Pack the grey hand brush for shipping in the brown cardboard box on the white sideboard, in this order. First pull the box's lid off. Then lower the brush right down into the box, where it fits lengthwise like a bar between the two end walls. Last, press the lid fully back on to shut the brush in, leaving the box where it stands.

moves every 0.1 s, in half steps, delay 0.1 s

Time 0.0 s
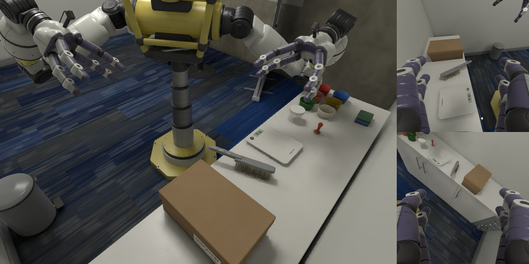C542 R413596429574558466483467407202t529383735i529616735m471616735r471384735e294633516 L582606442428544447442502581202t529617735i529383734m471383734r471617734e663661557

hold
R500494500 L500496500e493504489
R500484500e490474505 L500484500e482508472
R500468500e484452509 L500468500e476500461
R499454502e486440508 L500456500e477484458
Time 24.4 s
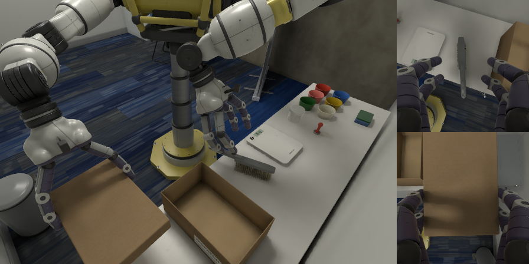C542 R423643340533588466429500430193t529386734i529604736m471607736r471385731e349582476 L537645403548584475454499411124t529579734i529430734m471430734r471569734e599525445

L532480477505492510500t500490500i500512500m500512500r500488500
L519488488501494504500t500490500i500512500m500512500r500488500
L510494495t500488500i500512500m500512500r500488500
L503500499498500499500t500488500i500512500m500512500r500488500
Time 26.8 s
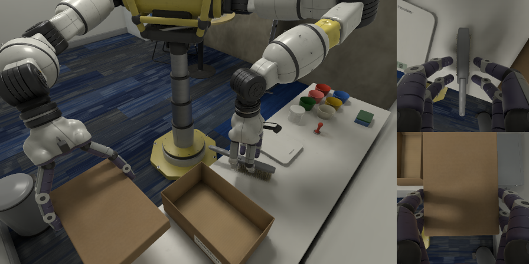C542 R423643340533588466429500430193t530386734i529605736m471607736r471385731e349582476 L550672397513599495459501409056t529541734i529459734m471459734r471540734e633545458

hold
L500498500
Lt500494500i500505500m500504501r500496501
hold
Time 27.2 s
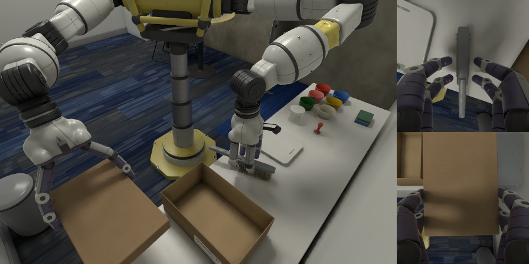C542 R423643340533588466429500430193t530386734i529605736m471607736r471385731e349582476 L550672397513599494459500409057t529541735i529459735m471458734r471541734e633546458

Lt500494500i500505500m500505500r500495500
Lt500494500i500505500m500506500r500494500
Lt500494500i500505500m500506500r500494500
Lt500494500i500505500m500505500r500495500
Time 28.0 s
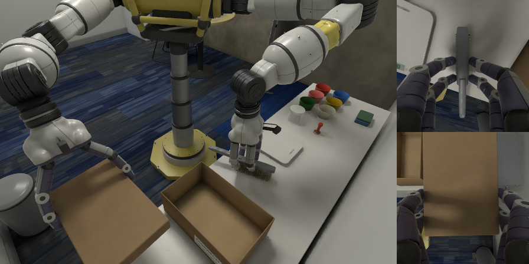C542 R423643340533588466429500430193t530386734i529605736m471607736r471385731e349582476 L550672397513599494459500409033t529528735i529469735m471470735r471529735e633546458

Lt500491497i500512496m500512496r500489496
Lt500481493i500523491m500524491r500476491
Lt500474489i500534485m500535485r500466485
Lm500534486
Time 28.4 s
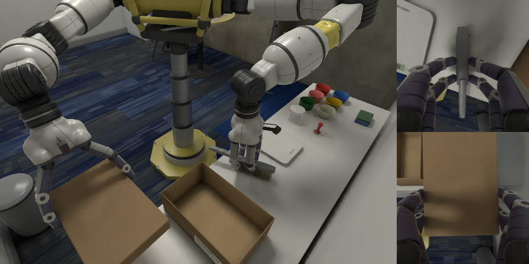C542 R423643340533588466429500430193t530386734i529605736m471607736r471385731e349582476 L550673397513599494459500409030t529526734i529471734m471472734r471527734e633546458

Li500533486
hold
Rt499527506i500454505r500530508
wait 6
L500482500
L500464500e502482505
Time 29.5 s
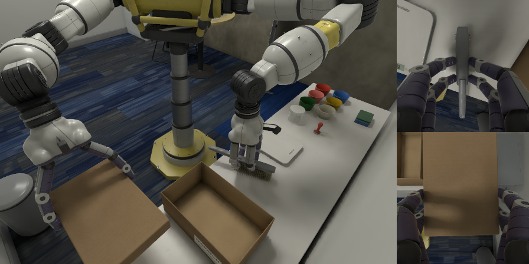C542 R423643340533588466429500430193t529386734i529604736m471607736r471385731e349582476 L550672397513599495459500409029t529526734i529471734m471472734r471527734e633546458

R500498500 L497440501e509468512
L499422502e510464514
L501402498e511460517
L499392496e507458515
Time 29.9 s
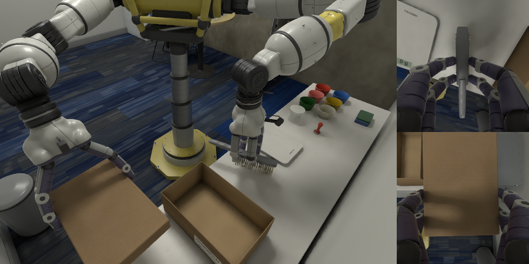C542 R423643340533588466429500430193t529386734i529604736m471607736r471385731e349582476 L550661397512599494459499409029t529526734i529471734m471472734r471527734e635541461

L490396481503504499500e492462504
L478408460503506499500e471464487
L465440432503510497500e447476466
L454472411501514496500e428484452
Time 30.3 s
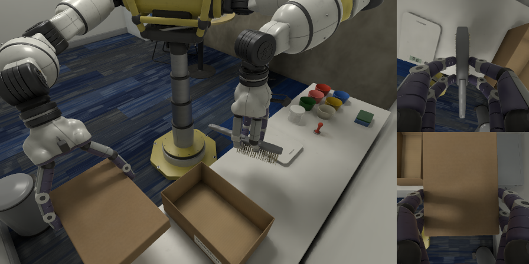C542 R423643340533588466429500430193t529386734i529604736m471607736r471385731e349582476 L548640393511599493456499410029t529526734i529471734m471472734r471527734e635533462

L450496403501516498500e419496447
Rt500528507m500469507r500529509 L449504401498516499500e420506450
L449506401496518499500e421508454
L449506401494518500500e420512456
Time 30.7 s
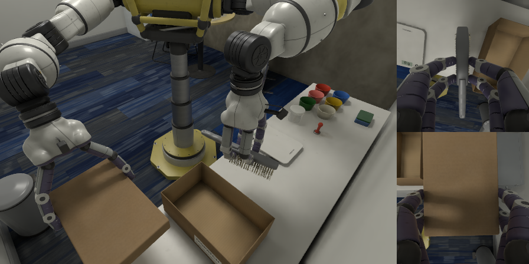C542 R422643340533588467429500430193t529386734i529604736m471607736r471385731e350582476 L538637374511599495447502416029t529526734i529471734m471472734r471527734e618532451

L449506401494516500500e419516460
L450506403492516499500e419516464
L451504406492516499500e418516468
L456504411492516499500e422518474
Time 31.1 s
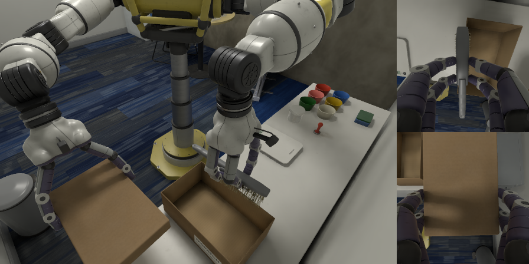C542 R423643339533588467429500430193t529386734i529604736m471607736r471384732e350582476 L527638353511599495436503423029t529526734i529471734m471472734r471527734e598536442

L466504430492512499500e442516483
L476504449492508499500e459510489
L484500467
L490500479494504500500
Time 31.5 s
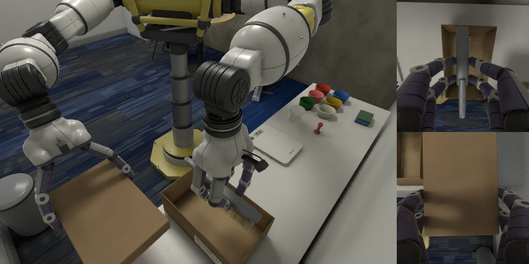C542 R423643340533588467429500430193t529386734i529604736m471607736r471384732e350582476 L519639337510599493429502429029t529526734i529471734m471472734r471527734e580541436

L497500490494502500500
hold
hold
L500498500
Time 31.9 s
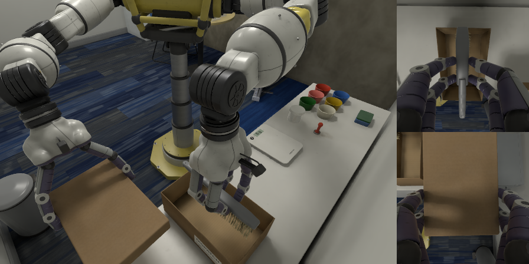C542 R422643340533588467429500430193t529386734i529604736m471607736r471384732e349582476 L518639335510599491429501430029t529526734i529471734m471472734r471527734e580541436

hold
hold
L500500500
hold
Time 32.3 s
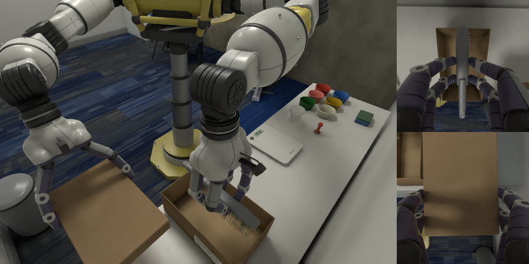C542 R422643340533588466429500430193t529386734i529604736m471607736r471384732e349582476 L518639335510599490429500430029t529526734i529471734m471472734r471527734e581540436

hold
hold
L500510500
L503526499
L503548497
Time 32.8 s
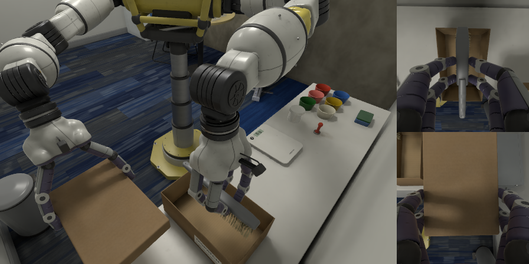C542 R423643340533588466429500430193t529386734i529604736m471607736r471384732e349582476 L518640335510599490429500430029t529526734i529471734m471472734r471527734e581541436

L501560498
Rt501529507i499453506r499529508 L500570500
L500574500
L500576500
